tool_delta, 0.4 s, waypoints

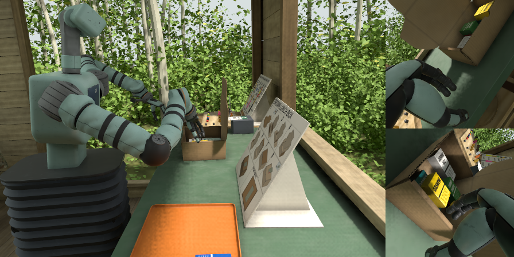R 7 327 1190, 32 94 -6, 21 -1 98, 59, tips 13 3 104, 18 75 106, 4 74 105. L -186 321 1587, 16 98 -6, -93 17 33, 32, tips 13 -17 105, 17 -62 106, 4 -62 105. Base. Camera 434, -1 24 97, 100 6 0

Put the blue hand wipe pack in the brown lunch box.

R480402506509502523501t499500500i500500500m500500500 L499500500500500500501t500499500i500500500m500500501 B500500500
